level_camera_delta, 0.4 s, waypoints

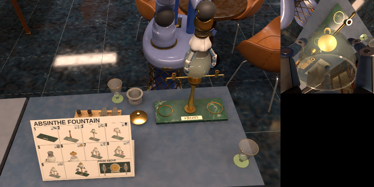R 215 715 827, 0 100 0, 23 0 -97, 114, tips 0 -66 147, 57 32 147, -56 32 147. Base. Camera 1065, -4 74 68, 100 5 0

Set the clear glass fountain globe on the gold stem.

R499504500500500500485t500530499i460477494m541479494 B500500500
